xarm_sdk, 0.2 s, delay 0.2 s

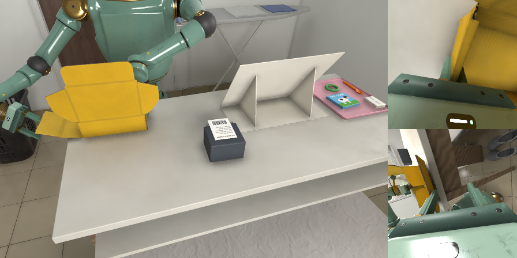R 494 -392 781, 16 81 -57, 4 -58 -81, 70. L 472 26 803, 0 0 -100, 7 -100 0, 9. Base. Camera 1351 127 1400, -78 9 -62, 12 99 -1
right.set_servo_cartesian([494.5, -391.6, 781.1, -124.8, -7.5, -6.3])
right.set_gripper_position(540)
left.set_servo_cartesian([471.7, 26.4, 803.1, -179.7, 0.1, 4.2])
left.set_gripper_position(68)
base.move(0.0, 0.0, 0.0)

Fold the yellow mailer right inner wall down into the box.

right.set_servo_cartesian([495.7, -387.1, 798.4, -124.7, -7.4, -6.3])
right.set_gripper_position(541)
left.set_servo_cartesian([471.6, 26.0, 793.9, -179.7, 0.3, 4.1])
left.set_gripper_position(2)
base.move(0.0, 0.1, 0.0)
